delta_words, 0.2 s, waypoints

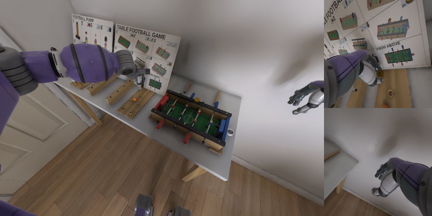R 488 305 249, 0 100 0, 50 0 87, 34, tips 15 22 124, 23 72 126, 6 72 126, -10 40 66. L -122 407 486, 0 100 0, -1 0 -100, 18, tips 15 -31 124, 24 -66 126, 6 -62 125, -10 -41 59. Base. Head 14 52. Camera 1235, 0 78 62, 100 0 0

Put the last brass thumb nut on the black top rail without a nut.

R right 0 tipaway 1 close 1t500501500i500500499m500500499r500500499 L right 3 up 37 near 4 close 14t501492498i499505499m500503499r500499498 B500500500
